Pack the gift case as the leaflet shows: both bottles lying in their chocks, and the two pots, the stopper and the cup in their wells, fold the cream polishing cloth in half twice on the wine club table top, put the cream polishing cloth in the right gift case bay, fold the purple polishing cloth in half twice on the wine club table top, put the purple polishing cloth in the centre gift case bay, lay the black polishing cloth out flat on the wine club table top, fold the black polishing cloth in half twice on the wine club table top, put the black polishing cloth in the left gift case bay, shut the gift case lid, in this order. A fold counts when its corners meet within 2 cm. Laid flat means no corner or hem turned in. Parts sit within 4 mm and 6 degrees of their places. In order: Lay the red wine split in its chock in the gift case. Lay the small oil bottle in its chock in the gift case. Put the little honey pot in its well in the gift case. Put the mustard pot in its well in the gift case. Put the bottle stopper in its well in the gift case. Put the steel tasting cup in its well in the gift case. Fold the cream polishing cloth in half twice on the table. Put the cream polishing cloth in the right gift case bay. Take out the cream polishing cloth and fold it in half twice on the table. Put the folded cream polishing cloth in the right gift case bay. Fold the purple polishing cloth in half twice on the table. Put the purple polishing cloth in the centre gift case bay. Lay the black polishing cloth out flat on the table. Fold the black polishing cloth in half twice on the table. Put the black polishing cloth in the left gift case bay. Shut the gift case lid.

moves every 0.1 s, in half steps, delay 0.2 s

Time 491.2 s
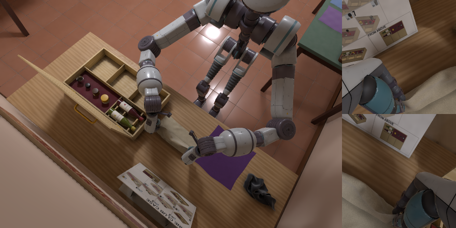C566 R504824370534588533450546427000t521545654i530563655m505559654e487783485 L552823331517588545558454567000t520454654i529437655m506443653e670774353

R519512519516500488500e503498490 L515512514515502487500
R515508514513500491500 L513508511512502489500
R509504508510500493500 L508504507508502494500
R505502504 L505502504505502496500
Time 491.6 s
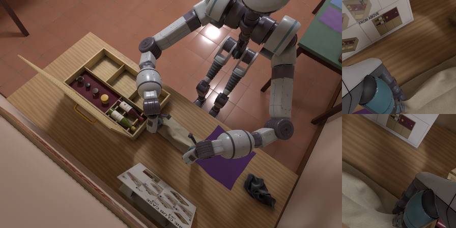C566 R508826374541580543455559433000t521545654i530563655m505559654e488783483 L556825334526580554555442560000t520454654i529437655m506443653e667774353

hold
L500500500
hold
hold
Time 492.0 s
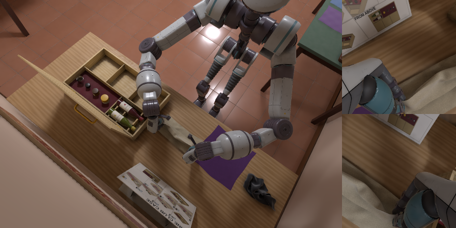C566 R509826375543578545457562434000t521545654i530563655m505559654e488783482 L557825335528578556554439558000t520454654i529437655m506443653e666774353

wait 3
R504500505 L505502504
R507502510 L509504508
R512504516 L512506513
R513504518500498500500 L512504516
R514504519 L515506517
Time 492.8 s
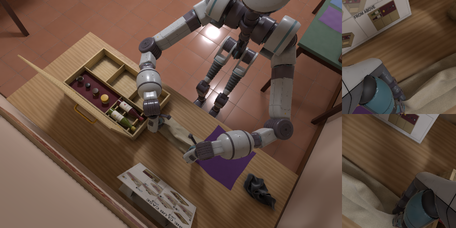C566 R510827376543578545457562434000t521545654i530563655m505559654e488784483 L558826336528578556554439558000t520454654i529437655m506443653e667774353

R516504518 L515508517500500500500
R515506517 L513510515
R513508515 L511510515
R509512513 L510514510
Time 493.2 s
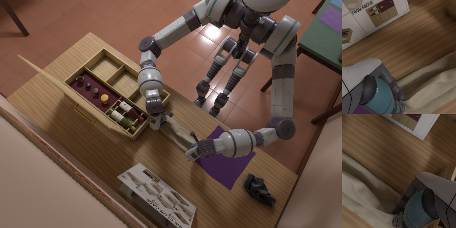C566 R513828380542578545457561434000t521545654i530563655m505559654e488785486 L561828339528578556554439558000t520454654i529437655m506443653e671776353

R505516511 L507518510
R503520508 L507520510
R503522508 L506522508
R504518505 L505518506
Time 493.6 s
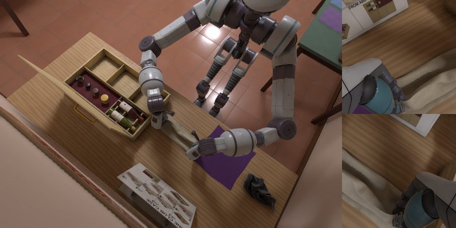C566 R515830383542578545457561434000t521545654i530563655m505559654e488787489 L562830342528578556554439558000t520454654i529437655m506443653e673777354

R502512503 L502512503
hold
L500502500
hold
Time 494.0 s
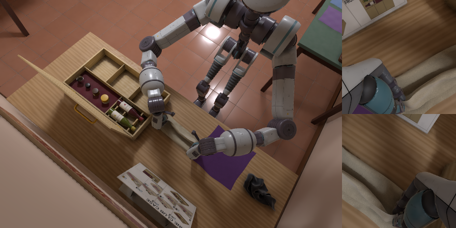C566 R515833384543578545457562434000t521545654i530563655m505559654e488789490 L563834343528578556554439558000t520454654i529437655m506443653e674779355

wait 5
R502498503t501515495i499489496 L502496503
R504494505t501513496i500493497m501500499 L504492505t502489497i500507497m500498500
R506490508t501506498i500501499m500506500 L506492505t501496499i500499499m500492501
R506490508t500506499i500502500m500506501 L508492507i500498500
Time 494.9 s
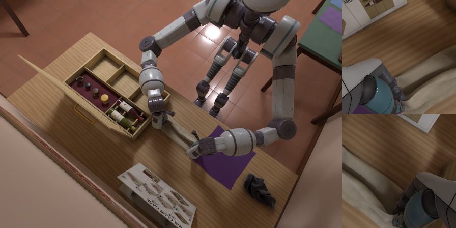C566 R516833384543578545457562434000t521545654i530563655m505559654e488789490 L564833343528578556554439558000t520454654i529437655m506443653e675779355

R506492508t500501499i500505499m500509500 L508492507t501501500i500495500m500490502
R506492508t500501499i500503499m500506500 L508492507t501500500i500497499m500495501
R503492508t500497499i500506498m500506500 L509492506t502504500i500494499m500493501
R503492508t500493500i500508500m500507501 L509492506t501506500i500492499m500493500e512490496
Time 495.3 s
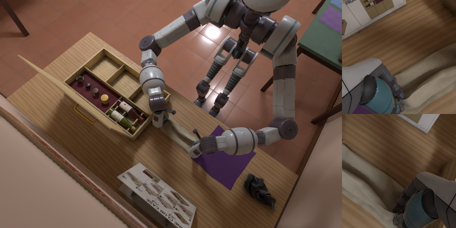C566 R517831386543578545457561434000t521548653i530567655m506567654e487789491 L565832344528578556554439558000t521452653i530432655m506433654e676778355

Rt500490501i500509501m500509501 Lt500509500i500491500m500490500
Rt500489501i500510501m500510500 L501498502500500500500t500511500i500490501m500490500
Rt500489501i500510501m500511500 Lt500512500i500490501m500489500
Rt500489500i500510500m500511500 Lt500511500i500490500m500489500
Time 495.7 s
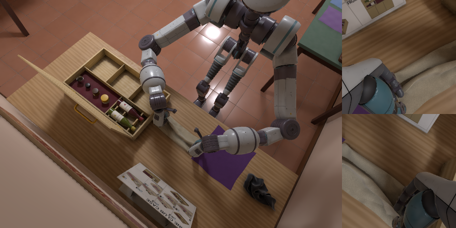C566 R518830387542578545457561434016t521540653i530576654m506576655e487788492 L566830345528578556554439558015t521459653i530424654m506424654e678777354

Ri500507500m500507500 Lt500508500i500493500
hold
Rm500501500
hold
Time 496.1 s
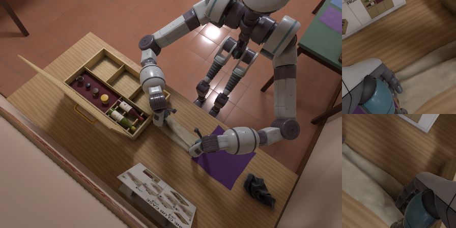C566 R517830387543578545457562434038t521529653i530587655m506588655e487788492 L566830345528578556554439558039t521471653i530413655m506412654e678777354

hold
hold
hold
hold
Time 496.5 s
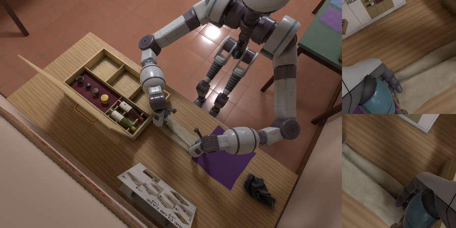C566 R517830387543578545457562434040t521528653i530588655m506588655e487788492 L566830345528578556554439558040t521472653i530412655m506411654e678777354

R500500500495500506500 L497498500492498503500i500499500
R500498497488502511500i500501500 L494498499485498506500t500501500m500499500
R502498496483502515500 L494498499480498510500i500499500
R502498496480502517500 L496500498477498512500t500501500i500499500
R502500496480502520500 L493500498473496515500t500501500i500499500m500499500
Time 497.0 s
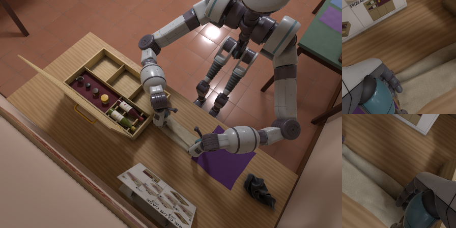C566 R517830386540582542455557432040t521528653i530588655m506588655e487788494 L565830345526581552555443561041t521472653i530412655m506411654e679777354

R502502496478502521500t500499500m500501500e491500529 L493502500472498513500t500502500i500498500
R502504496478502521500 L494500499474498512500m500499500
R500504497478502521500 L493500498474498512500m500499500
R500506497480502520500 L492504499472496513500t500501500
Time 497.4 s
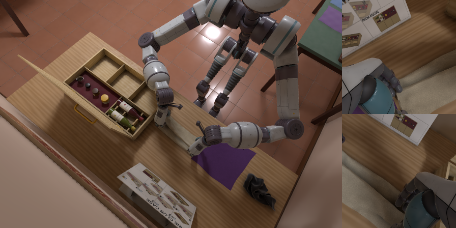C566 R517830385528591529447540425040t521528653i530589655m506588655e485789499 L564831344517591537558460571043t521473653i530410655m506410655e685778355

R499510496480502520500 L492510499472498513500
R501516494478500521500 L492514499472498513500
R500520493481500521500 L490518497474500512500
R498516494485500516500 L492518499479500508500e508510507
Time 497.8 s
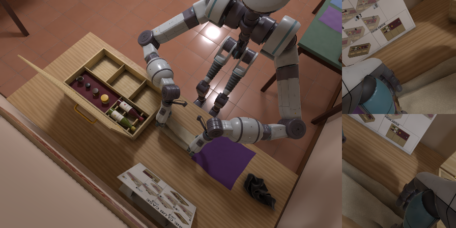C566 R516832383515598515441521422042t521527653i530589655m506589655e485791504 L562832343509598519559480578046t521475653i530409655m505409655e689779356

R499512496488500511500 L494514499485500506500
L496504498
hold
hold
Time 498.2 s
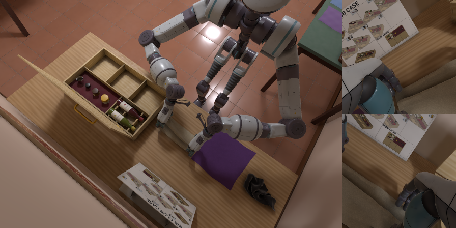C566 R516835382503600503440505420042t521527653i530589655m506589655e486793508 L560834341502600503560496580046t521475653i530409655m505409655e691782358

hold
R500502500 L500502500
R500508500 L500508500
R500514500 L501516502
R500518500 L501520502
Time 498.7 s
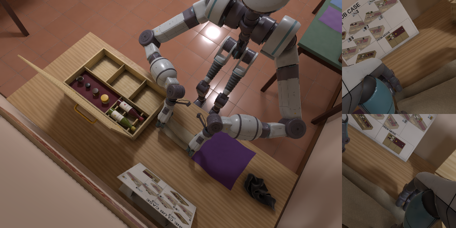C566 R516835382502600503440504420042t521527653i530589655m506589655e486794508 L560835341502600503560497580046t521475653i530409655m505409655e691782358

R501516502 L500520500
R501512502 L500514500
R500508500 L500508500
R500504500 L500504500
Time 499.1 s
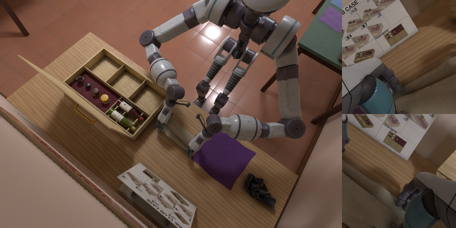C566 R516838382502600503440504420042t521527653i530589655m506589655e487795509 L560838341502600503560497580046t521475653i530409655m505409655e691783359

R500504500
R500504500
Li500499500
L500504500
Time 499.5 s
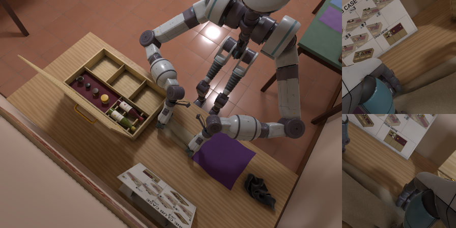C566 R516839382502600503440504420042t521527653i530589655m506589655e487795509 L560839342502600503560497580046t521475653i530409655m505409655e691784359

Rt501499500i500502500m500501500 Lt500502500i500498500m500498500
R501504502t501497500i500504500m500503500 L503502500t500503500i500496500m501496500
R502504503t500499500i500502500m500502500 L504502502t500502500i500497500m501497500
R504504505t500496500i500506500m501506500 L504504505t500504500i500494500m501494500
R504504505t500499500i500503500m501503500 L504504505t500502500i500496500m500497500
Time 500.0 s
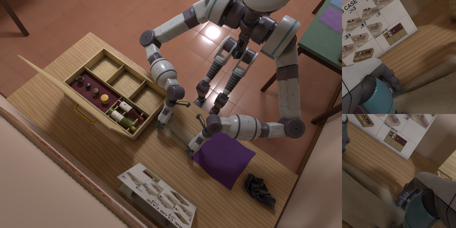C566 R516840382502600502440503420044t521526653i530590654m506590654e487795509 L560840342501600502560497580049t521477653i530407655m506407654e691784359

R504502505t500495500i499506500m501506500 L504502505t500505500i500493500m500494500
R504502505t500498500i499504500m500503500 L504502505t500502500i500496500m500496500
R504504505t500495500i500506500m500506500 L504504505t500505500i500493500m499494500
R502504503t500495500i500508500m500507500 Lt501504500i500493500m499493500
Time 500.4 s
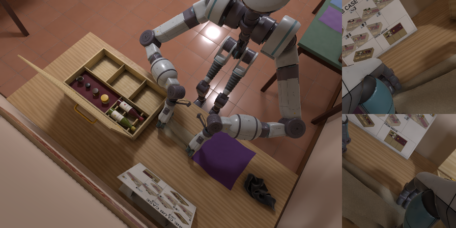C566 R517840383502600502440503420052t521523653i530595654m506596654e487796510 L561840343501600502560497580058t521480653i530402654m506402654e692784359

L501504502
R500504500m499505500
Rm499502500 Lt500501500i499499500
Lm500499501
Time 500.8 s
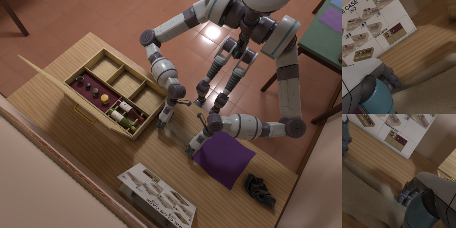C566 R517840384502600502440503420064t521518653i530602654m506602654e487796510 L561840344501600502560497580069t522484653i530395654m505396654e693784360

Ri500500501m500500501 Li499501500m500500501
Rm500499501 Lt500496500
Ri500499501m500498501 Lt500492500i500505500m500502500
Ri501499500 Lt501488499i500508500m500503500
Ri501498500m500498500 Lt500489499m500504500
Rm500498500 L501504502i500506500m500504500
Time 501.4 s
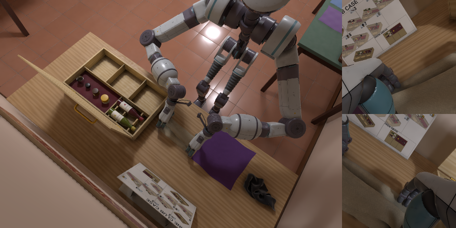C566 R517839384502600502440503420064t521517653i529602655m506602655e487796510 L561840343501600502560498580063t522480653i529398654m505397654e693784360

Ri500498500m500498500 Lt499510501i501498500m500501500
Rm500498500 Lt499513501i501495500
Rm500498500 Lt500512501m500498501
Li500496500
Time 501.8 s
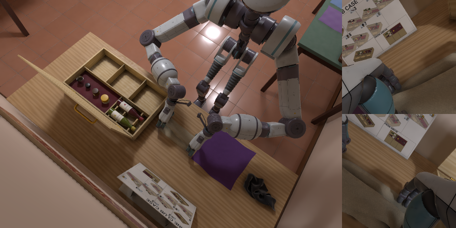C566 R517839383502600502440503420063t521517653i530600655m506600655e487796510 L561840344501600502560498580056t521477653i530402654m506400654e693784360

Ri500498500 Li500497500
Ri500498499
Li500501500
Lm501498500
Rm500499500
R500502500i500501501 L500502500
R500498500i500500501 L500500500502500499500
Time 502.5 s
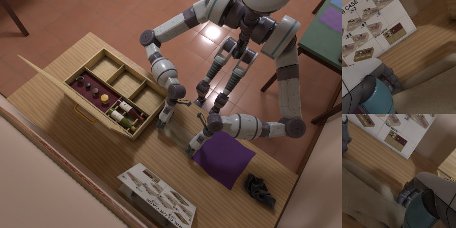C566 R517840384502600502440503420061t521517653i530598654m506599654e487796510 L561840344501600502560497580066t521485653i530398654m506399654e693784360

R499492498503500498500m500498500 L499494498i500502500m500500501
R498486497m500499500 L499490498503500498500i500501500m499499501
R496484495i500499500 L499488498t500498500i500501500m499501500
R496486495t500504500i500497500m500499500 L499488498503500498500t500500499
R495492494500502503500t500502500i500498500m500498500 L498490497500500500500t500497500i500504500m500504500
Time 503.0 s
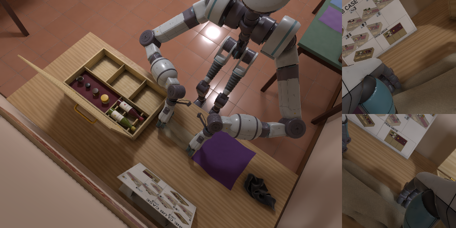C566 R517838383503600504440505420060t521517653i530598655m506597654e487795509 L561839343502600503560496580066t521485653i530399654m506398655e692784359

R493496490498502504500t500505500i500495500m500495500 L496492495497500502500t500495500i500505500m500505500
R493502490495500504500t500504500i500494500m500495500 L496498495495500504500i500505500m500505500
R494502492t500504500i500494500m500495500 L496500495495500504500t500496500i500505500m500505500
R496502495497500502500t500504500i500494500m500495500 L498502497497500502500t500501500i500501500m500501500
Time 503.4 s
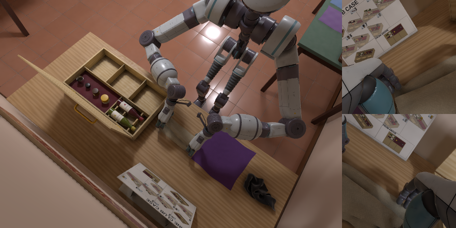C566 R516836382502600503439503421056t521520653i530596655m506595654e487795508 L561837343502600503560496580061t522483653i530402654m506402655e692783359

Rt500504500m500496500 Lt500497500i500503500m500502500
Rt500504500 L500500500t500499500i500501500
Rt500501500
Rt500505499i500497499m500498500 Lt500495499i500504499m500503499
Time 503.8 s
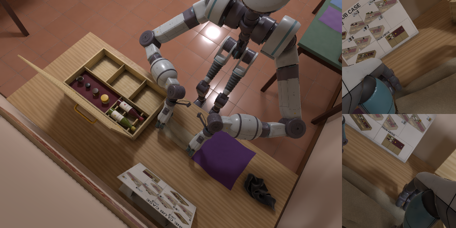C566 R515836381500600501440501420044t521525653i530588655m506589654e487795508 L560836342501600501560499580055t522480653i530406655m506405655e692784359

Rt500501500i500500499m499500500 Lt500499500i500500501m500501500
Rt500501500i500501500m500500501 Li500499500
R500506500m500501500 L500504500
R500512500 L500512500
R500518500 L500518500
R498518501 L500518500
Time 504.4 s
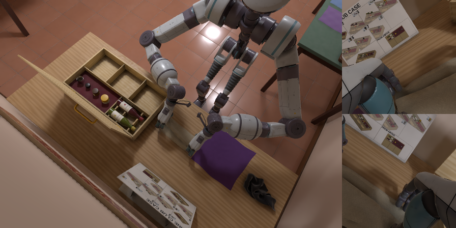C566 R515836381500600501440500420040t521528653i530588655m506588655e487795508 L560837342501600501560499580050t522477653i530407655m506407655e692784359

R500514500 L500514500
R500508500 L501510502
R500506500 L501508502
Rt500501500 L501508502500500500500
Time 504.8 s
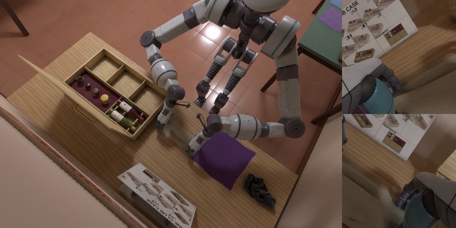C566 R515840381500600501440501420040t522528653i530588655m506588654e488796509 L560840342501600501560499580050t522477653i530407654m506407654e692785360

R500506500 L500506500i500501500
Lm500499500
hold
hold
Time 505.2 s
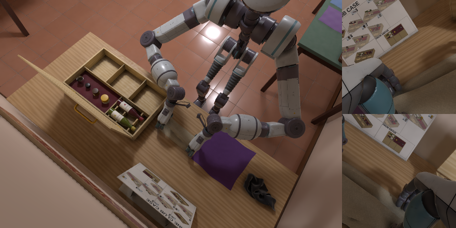C566 R515840381500600501440501420040t521528653i530588655m506588654e488796509 L560840342500600500560500580050t522477653i530406654m506407654e692785360

Rm500499500 Li500501501
R500504500
Ri500499499
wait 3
Ri500501501
R499504498502500499500 Li500500499
R499506498m500501500 L501506502500500500500
hold
R500504500
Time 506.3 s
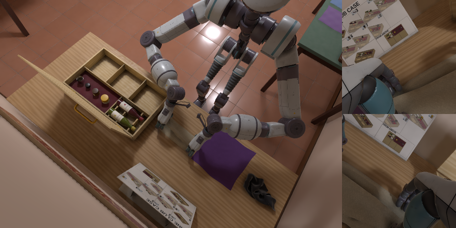C566 R515840381500600501440501420039t521528653i530587655m506587654e488796509 L560840342500600500560500580051t522477653i530407655m506406654e693785360

Lm500501500
Rt500498500i500503500m501503501 Lt500502500i500499500m500499500
R501506502i500504500 L501504502t499503500i500498500m500498500
R502506503t500497500 L502506503t499504500i500497500
R504504505t500495500i500506500m500505501 L502506503t500505500i500496501m500496501
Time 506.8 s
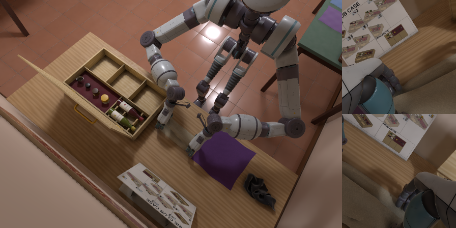C566 R515840381501600501440501420039t521528653i530587655m506588654e488796509 L560840342499600500560501580051t522477653i530407654m506406654e693785360

Rt500495500m500505500 L502504503t500505500i500496501m500496501
R501506502i500503500
Rt500499500i500499500 L500506500t500501500i500497500
Rt500501500m499503501 Lt500498500m501498500
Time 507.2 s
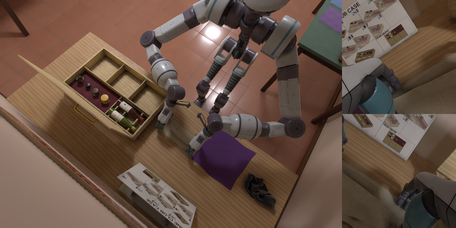C566 R516840381500600501439501420048t521524653i530593655m506591655e488797509 L561840343499600499560501580059t521482653i530403655m506403655e693785360

R500506500t500502500m499502501
Rt501506500i500497500m500499500
Rt501510499i500495500m500497500 Li500499500
Rt501510498i500494499m500496499
Rt500506499 Li501500500m500500501
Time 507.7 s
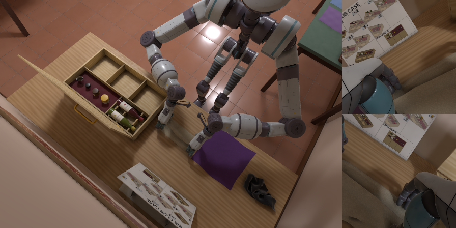C566 R516840381500600501440501420046t521526653i530592655m506593654e488797509 L561840343499600499560501580060t521482653i530402655m506401654e693786360

Rt500502500m500498500
Rt499498501i500500501
Rt500497501i500501501 Lm499500500
Li500501500
Rm500499500 Li499501500
R500504500502500499500t500499500 L500504500
hold
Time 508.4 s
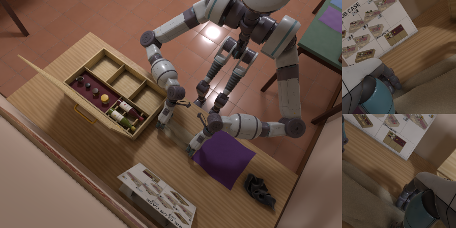C566 R516840381500600501440501420036t522532653i530587654m506589654e488797509 L561840343499600499560501580059t521481653i530402655m506402654e693786360

hold
Rt500499500 Lm500501500
L502502499t500502500i500499500m500498500
R501504502t500497500i500502500m500501500 L503502500i500498500
R504506505 L502504503
R504506505t500493500i500505500m500505500 L504504505t500504500i500496500m500495500
R504506505t500490500i500509500m500509500 L504502505i500496500
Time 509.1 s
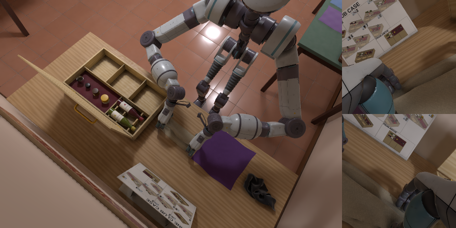C566 R516840381501600501440501420037t522530653i530588654m506588654e488797509 L561840343500600500560501580061t521482653i530401655m505401654e694785360

Rt500489501i500509501m500509501 Li500496500m501496501
Ri500509501m500508501 L500504500
R498506501t500498500m500506501 Li500499500
R498506501i501505500 Li500501500
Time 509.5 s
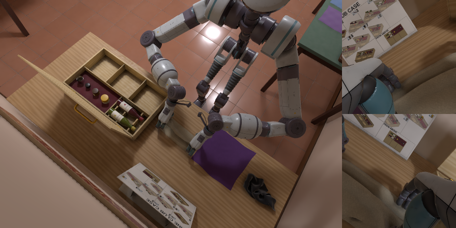C566 R516840382501600501440501420054t521521653i530594654m506595654e488797510 L562840344500600500560501580068t521486653i530397655m506397654e694786361

L500504500
Rt500501500i501502500m500501501 Lm500499500
Rt500504500i500498500 Li500501500
Rt500508500i500494500m500498500
Rt501512499i499491499m500497499
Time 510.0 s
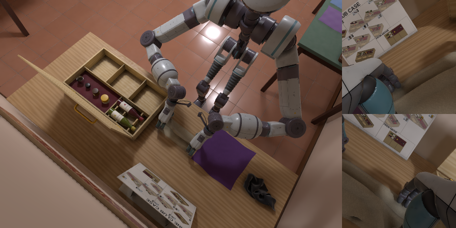C566 R516840382501600501440501420060t522519653i530600655m506599654e488797510 L562840344500600499560501580069t521486653i530397655m506397655e694786361

Rm500496499
Rt500505499m500496500 Li500501500
Rt500503500i500496500m500496501 Lm499500500
Rt499500500i500498500
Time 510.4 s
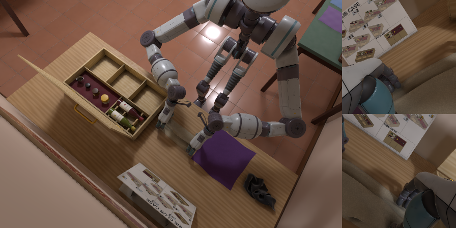C566 R516840382501600501440501420044t522530652i529592654m506596653e488797510 L562840344500600500560501580069t521486653i530397655m506397654e694786361

Rt499499500 Li500501500
Rm500498500 Lm500500501
Rm500499500
Rt500498500
Rt500498501 Li500501500
Ri500501501 Lt500502500i500499500m500499500
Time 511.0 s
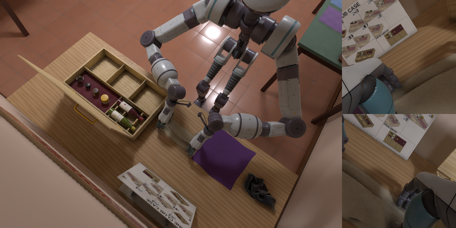C566 R516840382501600501440501420042t521529652i529590654m506592654e488797510 L562840344499600499560501580068t521486653i530398655m506397655e694786361

R502504503t500497501i500502501m500501501 L503502500500504500500i500498500m500498500
R504504505t500497500m500500501 L506504501500508500500t500501500
R504504505t500493500i500505500m500503500 L507502500500510500500t500504500i500496500m500495500
R504506505t500497500i501500500m500499500 L507502500502510499500m500495500
R505506506t500495500i501503500m500502500 L504504502502508499500t500504500m500495500
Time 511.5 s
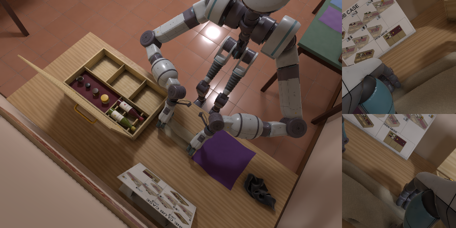C566 R517840383501600501440501420046t521526653i529592655m506593655e488797510 L562840344499600499563501578071t521487653i530396655m506396654e695785361

R505504506t500494500i501506500m500506500 Lt500503500
Rt500491500i500511499m500511500 L500502500t500501500
Rt500491500i500513499m500513500 Lm501498501
Ri500512499m500512500 L499504498m501499501
